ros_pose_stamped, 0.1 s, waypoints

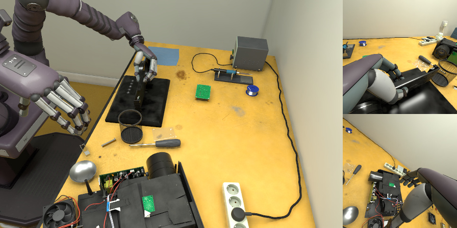R 533 -361 1129, 0 0 -100, 100 0 0, 114, tips 15 -24 137, 21 109 141, 4 109 141, -13 110 136, -28 111 118. L 573 139 880, -5 -65 -75, -100 8 0, 4, tips 16 -30 140, 21 -50 140, 4 -49 140, -12 -47 136, -28 -48 121. Camera 823 -684 1493, -11 72 -69, 98 17 3
right_pose: {position: {x: 0.5332, y: -0.3605, z: 1.1292}, orientation: {x: -0.707, y: -0.707, z: 0.000, w: 0.001}}
right_gripper: {position: 0.1142}
right_thumb: {thumb_x: 0.0150, thumb_y: -0.0244, thumb_z: 0.1374}
right_index: {index_x: 0.0211, index_y: 0.1092, index_z: 0.1406}
right_middle: {middle_x: 0.0039, middle_y: 0.1095, middle_z: 0.1405}
right_ring: {ring_x: -0.0126, ring_y: 0.1100, ring_z: 0.1359}
right_little: {little_x: -0.0281, little_y: 0.1111, little_z: 0.1182}
left_pose: {position: {x: 0.5733, y: 0.1390, z: 0.8801}, orientation: {x: 0.636, y: -0.688, z: 0.239, w: 0.257}}
left_gripper: {position: 0.0043}
left_thumb: {thumb_x: 0.0156, thumb_y: -0.0301, thumb_z: 0.1397}
left_index: {index_x: 0.0214, index_y: -0.0501, index_z: 0.1404}
left_middle: {middle_x: 0.0043, middle_y: -0.0486, middle_z: 0.1396}
left_ring: {ring_x: -0.0122, ring_y: -0.0465, ring_z: 0.1359}
left_little: {little_x: -0.0276, little_y: -0.0481, little_z: 0.1210}

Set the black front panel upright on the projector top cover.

right_pose: {position: {x: 0.5330, y: -0.3602, z: 1.1292}, orientation: {x: -0.707, y: -0.707, z: 0.000, w: 0.001}}
left_pose: {position: {x: 0.5733, y: 0.1392, z: 0.8805}, orientation: {x: 0.636, y: -0.688, z: 0.239, w: 0.256}}
left_gripper: {position: 0.0457}
left_thumb: {thumb_x: 0.0155, thumb_y: -0.0091, thumb_z: 0.1397}
left_index: {index_x: 0.0224, index_y: -0.0789, index_z: 0.1394}
left_middle: {middle_x: 0.0043, middle_y: -0.0694, middle_z: 0.1397}
left_ring: {ring_x: -0.0122, ring_y: -0.0713, ring_z: 0.1360}
left_little: {little_x: -0.0276, little_y: -0.0734, little_z: 0.1210}
